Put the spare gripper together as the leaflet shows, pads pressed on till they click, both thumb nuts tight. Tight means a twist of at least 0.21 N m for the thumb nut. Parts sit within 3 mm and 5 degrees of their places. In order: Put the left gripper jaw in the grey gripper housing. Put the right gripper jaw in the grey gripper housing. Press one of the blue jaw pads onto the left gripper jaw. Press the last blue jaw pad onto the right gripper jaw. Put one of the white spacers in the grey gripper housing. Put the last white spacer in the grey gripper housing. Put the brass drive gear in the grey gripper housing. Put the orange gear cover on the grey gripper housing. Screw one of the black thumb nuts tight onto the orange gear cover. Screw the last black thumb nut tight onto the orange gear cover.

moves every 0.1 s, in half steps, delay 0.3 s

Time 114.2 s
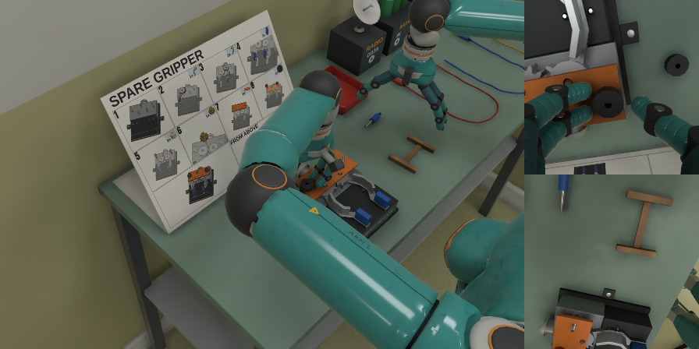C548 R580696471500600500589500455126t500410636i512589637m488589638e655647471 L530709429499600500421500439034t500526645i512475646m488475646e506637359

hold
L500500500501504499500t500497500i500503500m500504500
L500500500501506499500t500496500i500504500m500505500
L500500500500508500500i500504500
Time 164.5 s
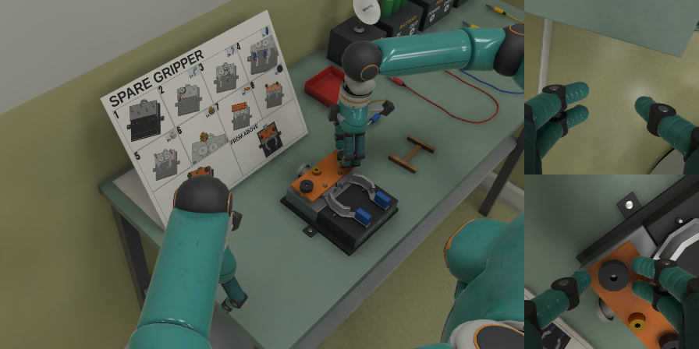C548 R550709451500600500532500405035t500474646i512525647m488525647e623653466 L488696358500600500585500447040t500529645i512472647m488472646e490627284

R499500499499384501500
R499498499499394501500
R499502499500434500500
R499500499501476501500
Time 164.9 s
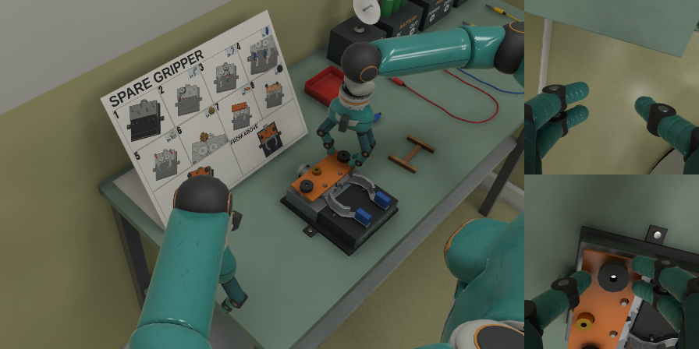C548 R550710450500600500593500464035t500474646i512525647m488525647e623652466 L488696358500600500585500447040t500529645i512472647m488472646e490627284

hold
R501500501500500500500
hold
R500500500
